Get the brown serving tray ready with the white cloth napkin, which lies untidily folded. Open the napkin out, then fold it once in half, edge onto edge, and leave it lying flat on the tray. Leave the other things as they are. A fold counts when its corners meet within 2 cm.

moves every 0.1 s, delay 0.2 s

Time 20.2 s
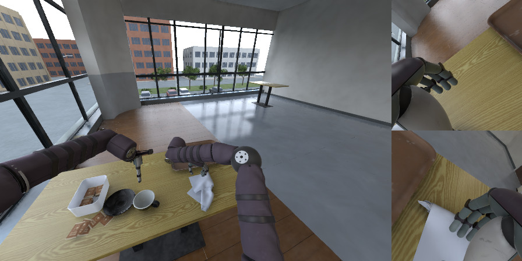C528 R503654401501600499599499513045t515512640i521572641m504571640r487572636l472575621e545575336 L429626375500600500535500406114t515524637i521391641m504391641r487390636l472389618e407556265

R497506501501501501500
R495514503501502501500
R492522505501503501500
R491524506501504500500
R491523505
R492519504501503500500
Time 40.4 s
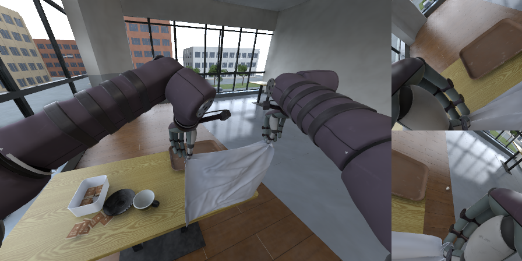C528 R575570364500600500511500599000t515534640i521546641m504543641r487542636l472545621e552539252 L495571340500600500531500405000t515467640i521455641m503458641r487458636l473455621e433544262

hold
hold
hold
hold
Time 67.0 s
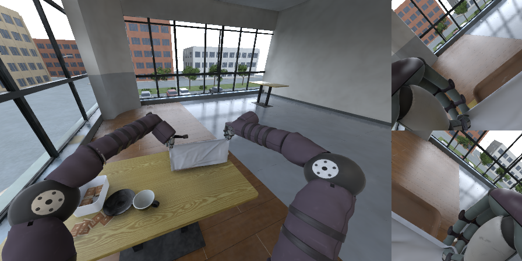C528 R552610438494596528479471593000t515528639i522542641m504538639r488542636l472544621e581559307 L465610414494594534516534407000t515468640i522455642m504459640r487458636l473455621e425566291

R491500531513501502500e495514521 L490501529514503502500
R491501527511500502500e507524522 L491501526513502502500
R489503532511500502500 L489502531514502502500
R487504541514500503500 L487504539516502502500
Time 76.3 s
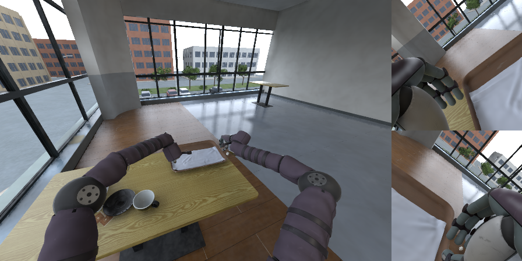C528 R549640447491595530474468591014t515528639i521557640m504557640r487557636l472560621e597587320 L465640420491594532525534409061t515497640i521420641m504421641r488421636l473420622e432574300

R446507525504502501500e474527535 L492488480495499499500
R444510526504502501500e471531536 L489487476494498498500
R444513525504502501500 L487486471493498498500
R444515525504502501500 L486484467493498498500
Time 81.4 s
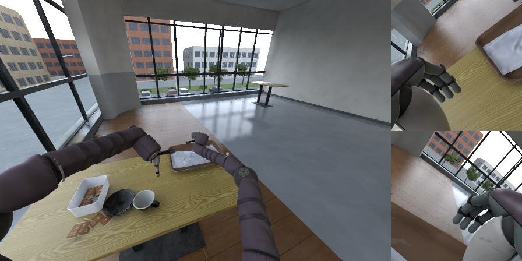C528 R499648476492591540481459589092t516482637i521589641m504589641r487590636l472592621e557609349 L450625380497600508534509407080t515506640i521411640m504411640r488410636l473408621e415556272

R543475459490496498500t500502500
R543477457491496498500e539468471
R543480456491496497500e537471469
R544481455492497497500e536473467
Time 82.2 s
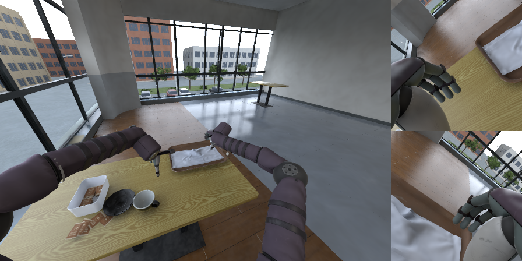C528 R525633451494597523473476593080t515494639i521589641m504590641r487591636l472593621e585587330 L450625381497600508534509407080t515506640i521411640m504411640r488410636l473408621e415556272

R543487454493497498500e525482460
R542489455494497498500e523484461
R540492457494497498500
R534495463495497499500
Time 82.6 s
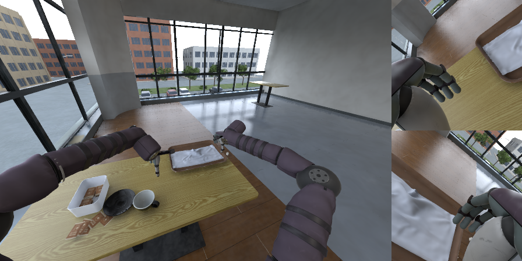C528 R542628434496599515469484594080t515494639i521589641m504590641r487591636l472593621e594580317 L450625381497600508534509407080t515506640i521411640m504411640r488410636l473408621e415556272

R527496470496498499500
R518497480
hold
hold
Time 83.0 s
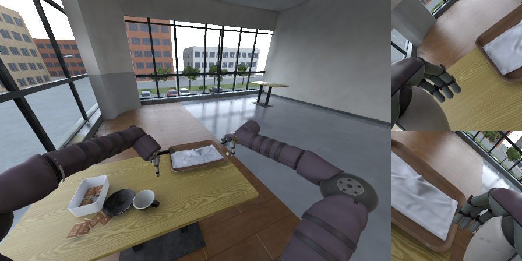C528 R554626422497600509466490593080t515494639i521589641m504590641r487591636l472593621e600575306 L449625381497600508534509407080t515506640i521411640m504411640r488410636l473408621e415556272

hold
hold
hold
R489500506499501500500
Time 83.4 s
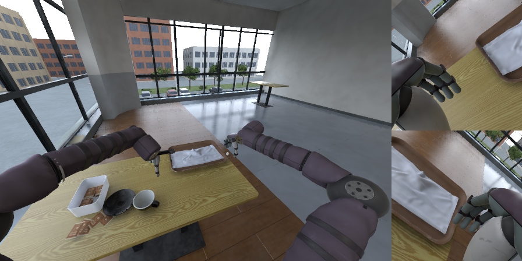C528 R556626419497600508465491593080t515494639i521589641m504590641r487591636l472593621e601574303 L449625381497600508534509407080t515506640i521411640m504411640r488410636l473408621e415556273

R478502514e490506522
R464505524498501500500e482510535
R455509530498502499500e476514544
R448513534e470517548
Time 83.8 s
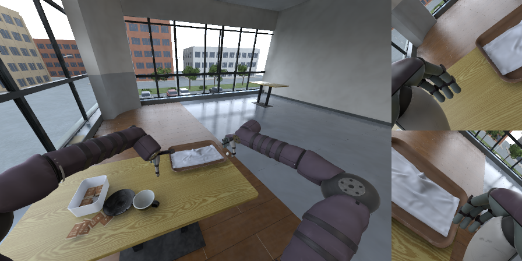C528 R552627422497600507466492594080t515494639i521589641m504590641r487591636l472593621e600575306 L449625381497600508534509407080t515506640i521411640m504411640r488410636l473408621e415556273

R445518535499502499500e467521549
R446523535499502499500e464524548
R447527535499502499500e462527546
R449531534499502499500e460529543
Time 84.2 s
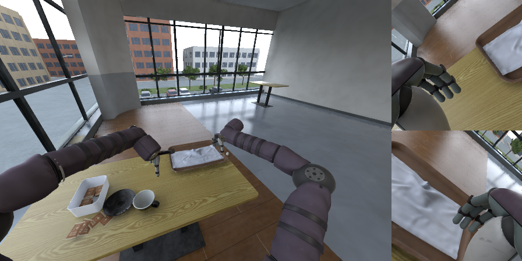C528 R536632433498600504468495595080t515494639i521589641m504590641r487591636l472593621e591580321 L449625381497600508534509407080t515506640i521411640m504411640r488410636l473408621e415556272

R449534532e459531540
R452538530
R454541528501501500500
R460545525
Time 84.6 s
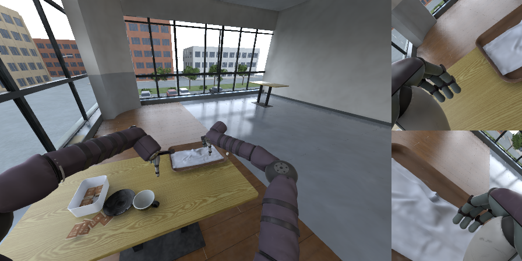C528 R519642444499600502470498595080t515494639i521589641m504590641r487591636l472593621e578590336 L449625381497600508534509407080t515506640i521411640m504411640r488410636l473408621e415556272

R466546521
R475541515
R482532511e482526512
R490519506e490518507
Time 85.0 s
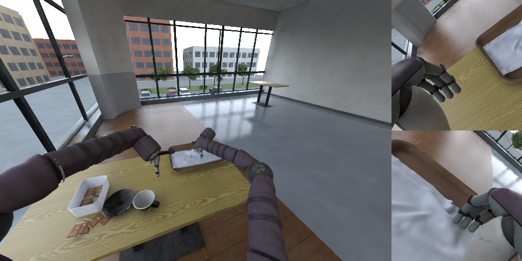C528 R506657452499600502470498595080t515494639i521589641m504590641r487591636l472593621e565600345 L450625381497600508534509407080t515506640i521411640m504411640r488410636l473408621e415556272

R495509502
hold
hold
hold
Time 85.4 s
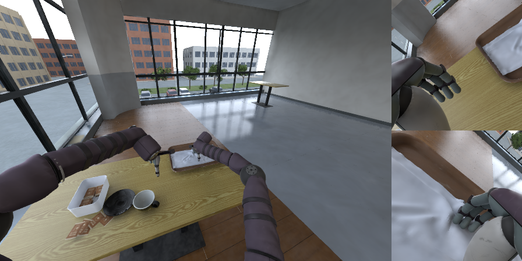C528 R503664454499600503470497595080t515494639i521589641m504590641r487591636l472593621e561606348 L450625380497600508534509407080t515506640i521411640m504411640r488410636l473408621e415556272

hold
hold
R500500499
hold
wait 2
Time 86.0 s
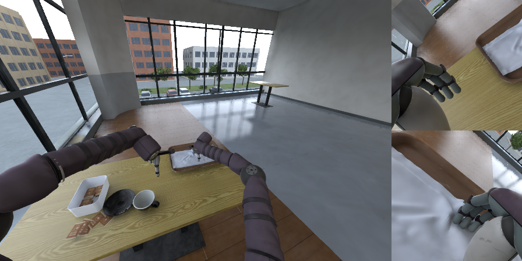C528 R503664455499600503470497595080t515494639i521589641m504590641r487591636l472593621e561606348 L450625381497600508534509407080t515506640i521411640m504411640r488410636l473408621e415556272

R500500499
R500501499
R500502499
R500502499
R500503498
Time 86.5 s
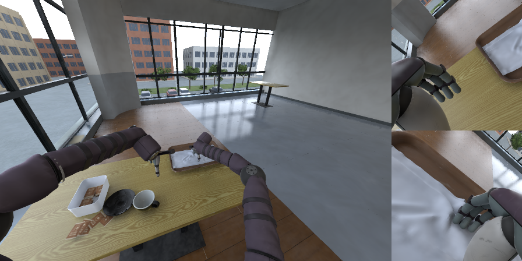C528 R503665455499600503470497595080t515494639i521589641m504590641r487591636l472593621e561606348 L450625381497600508534509407080t515506640i521411640m504411640r488410636l473408621e415556272

hold
hold
R500503499
Rt500500501
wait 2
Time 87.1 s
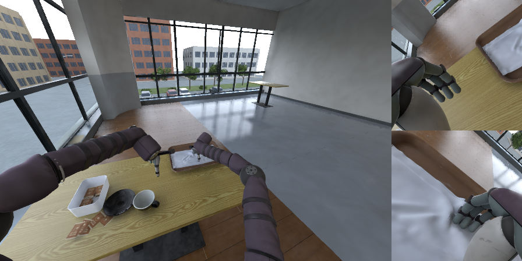C528 R503665455499600503470497595080t515495639i521589641m504590641r487591636l472593621e561606348 L450625381497600508534509407080t515506640i521411640m504411640r488410636l473408621e415556272

R500503499
R499503502
R498503505
R497502508
R497502509t500503500i500498500m500499500r500494500l500494500
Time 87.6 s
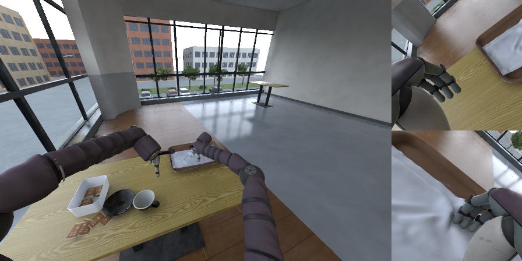C528 R503665455499600502470498596081t515493640i521589641m504590641r487591636l472593621e560607348 L450625381497600508534509407080t515506640i521411640m504411640r488410636l473408621e415556272

R497501510t500509501i500496500m500498500
R497502509t500514502i500494500m500496500
R497502506t500513501i500495500r500497500l500498500
Rt501508501r500497500l500497500
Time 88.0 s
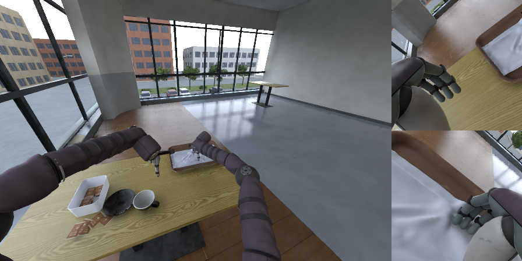C528 R502665458499600502470498596078t515494640i521586641m504588641r487585636l472587621e556608349 L450625381497600508534509407080t515506640i521411640m504411640r488410636l473408621e415556272

Rt501503500m500498500r500496500l500496500
R500503500m500498500r500496500l500496500
Rt500501500
Rt500501500m500499500r500498500l500498500
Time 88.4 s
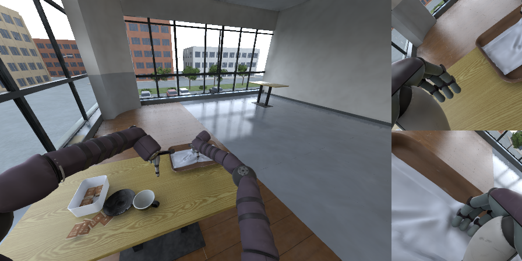C528 R501665460499600502470498596068t515500640i521582641m504585641r487581636l472583621e553609350 L450625381497600508534509407080t515506640i521411640m504411640r488410636l473408621e415556272

R500499499500500500500m500498500r500498500
R500499499501500500500l500498500
R499497499i500499500
R500493499m500499500r500498500l500498500
R500489499i500498500
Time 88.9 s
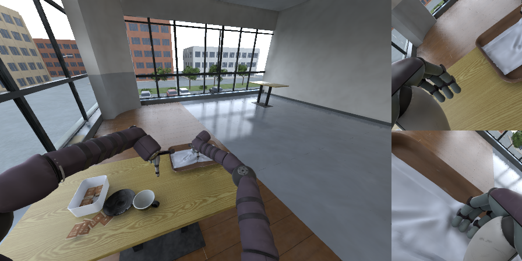C528 R501665459499600502471498596067t515500640i521582641m504582641r487578636l472580621e553609350 L450625381497600508534509407080t515506640i521411640m504411640r488410636l473408621e415556272

R500485499t500501499m500499500
R499483499t500493499i500508500m500508500r500512500l500511499
R499483499
R499486499r500511499l500509500
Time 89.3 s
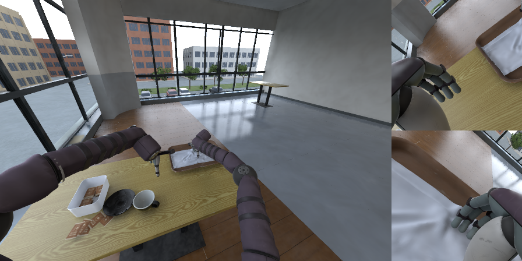C528 R502662460499600503470497595065t515501640i521581641m504582641r487577636l472579621e554608349 L450625381497600508534509407080t515506640i521411640m504411640r488410636l473408621e415556272

Rl500505500
R500495499r500502500
hold
hold
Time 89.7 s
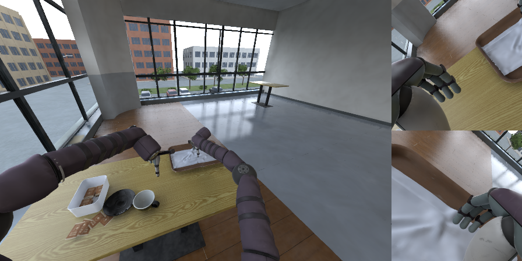C528 R501658460499600503470497595080t515494639i521589641m504590641r487590636l472592621e553606349 L450625381497600508534509407080t515506640i521411640m504411640r488410636l473408621e415556272

hold
R505490495
R511480492501499500500
R519467487
R524460482e529478487
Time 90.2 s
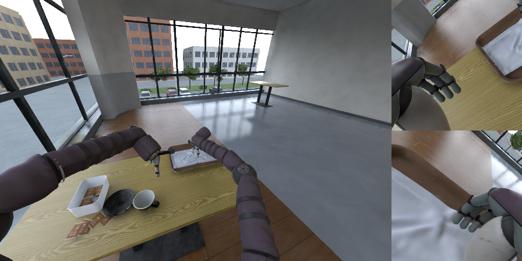C528 R501657459499600503470497595080t515494639i521589641m504590641r487590636l472593620e553605349 L450625381497600508534509407080t515506640i521411640m504411640r488410636l473408621e415556272

R530458477501499501500
R535459474501499501500
R540463470502498501500
R542467467
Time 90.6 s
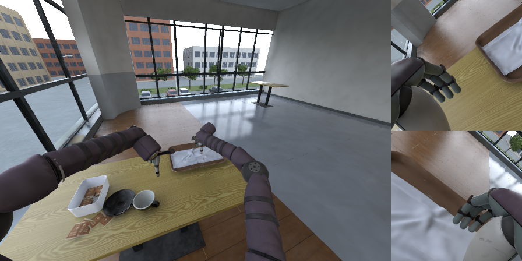C528 R509646455499600504470495595080t515494639i521589641m504590641r487590636l472593620e563598345 L450625381497600508534509407080t515506640i521411640m504411640r488410636l473408621e415556272

R544471465501498500500e543474466
R545474464e540477464
R546478463500499500500e538478462
R547480462500499500500e536479459
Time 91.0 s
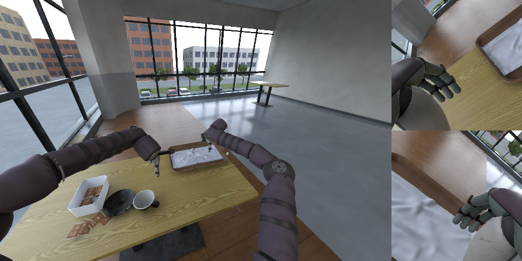C528 R522635445498600507468493594080t515494639i521589641m504590641r487590636l472593620e578588335 L450625381497600508534509407080t515506640i521411640m504411640r488410636l473408621e415556272

R547483462500499500500
R547486462501499501500
R545489463
R542492465500499500500e523487459
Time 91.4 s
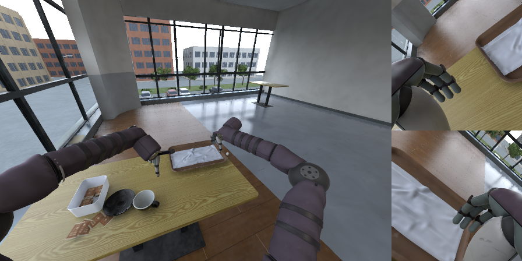C528 R538628433498600508467492594080t515494639i521589641m504590641r487590636l472593620e591580321 L450625381497600508534509407080t515506640i521411640m504411640r488410636l473408621e415556272

R535495470500499500500
R528497476
R517498484
hold
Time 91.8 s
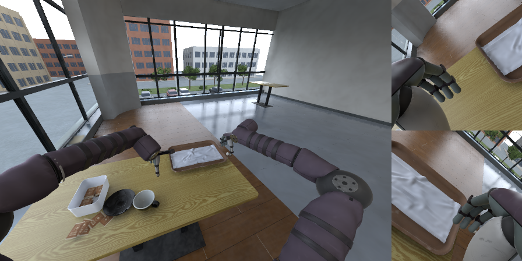C528 R551626424497600509466491594080t515494639i521589641m504590641r487590636l472593620e599574307 L449625381497600508534509407080t515506640i521411640m504411640r488410636l473408621e415556273

hold
hold
hold
hold
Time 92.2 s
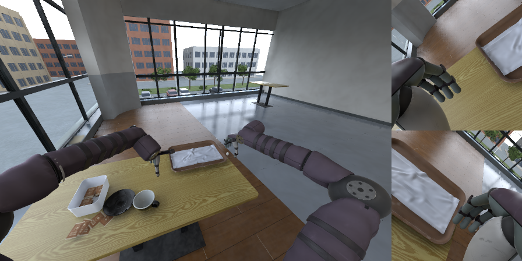C528 R557625419497600509465491593080t515494639i521589641m504590641r487590636l472593620e601573302 L449625381497600508534509407080t515506640i521411640m504411640r488410636l473408621e415556273

hold
R500499499
hold
hold
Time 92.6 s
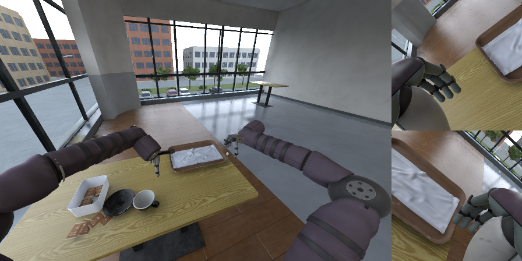C528 R557625419497600508466491593080t515494639i521589641m504590641r487590636l472593620e601573302 L449625381497600508534509407080t515506640i521411640m504411640r488410636l473408621e415556272

hold
hold
hold
hold
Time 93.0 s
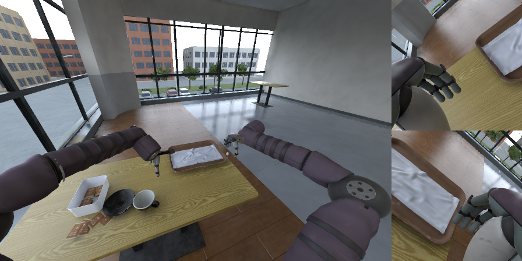C528 R557625419497600508466491593080t515494639i521589641m504590641r487590636l472593620e601573303 L449625381497600508534509407080t515506640i521411640m504411640r488410636l473408621e415556272

done
